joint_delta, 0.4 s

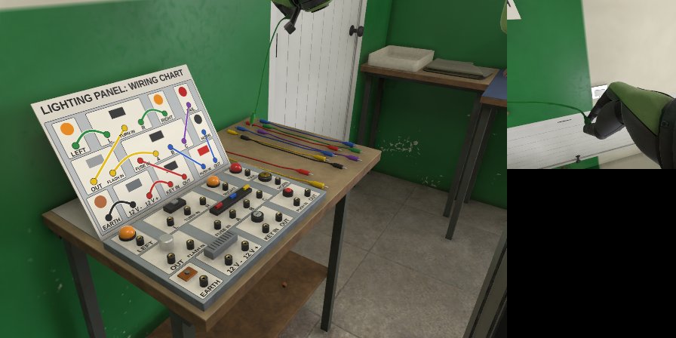R joints -23 84 123 -113 66, 336 -587 1211, -33 -77 -54, 66 -60 45, 0, tips 16 36 125, 16 58 127, 7 45 63, -10 43 56. Torso joints 869. Camera 511 491 1332, -7 -88 -47, -100 8 1

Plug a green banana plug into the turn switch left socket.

R500500500500500499t502515495i502484495m500500500r500500500
